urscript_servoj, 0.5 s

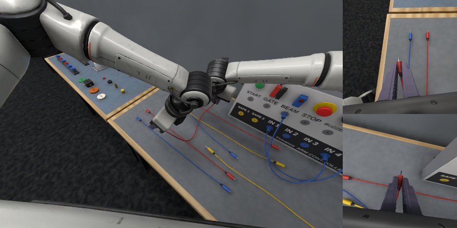R joints 100 22 -113 89 -114 76 -76, 606 -164 95, 47 -28 -84, -50 -86 0, 12. L joints 110 5 -114 104 -86 95 -21, 414 103 126, 21 49 -84, 91 -41 -1, 11. Torso joints 383. Base. Head 6 49. Camera 147 8 508, 65 7 -76, 10 -99 0
servoj([1.7392, 0.3810, -1.9805, 1.5555, -1.9921, 1.3258, -1.3267]) # right
rq_move(232) # right
servoj([1.9192, 0.0886, -1.9850, 1.8127, -1.5030, 1.6643, -0.3711]) # left
rq_move(232) # left
set_torso([0.383])
set_base([0.000, 0.000, 0.0000])
set_head([0.1008, 0.8639])

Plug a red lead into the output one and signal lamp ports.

servoj([1.8148, 0.4196, -1.9504, 1.8196, -1.9870, 1.4048, -1.2410]) # right
rq_move(255) # right
servoj([2.0091, 0.2666, -1.9865, 2.0361, -1.6740, 1.5729, -0.6787]) # left
rq_move(255) # left
set_base([0.000, 0.000, -0.0006])
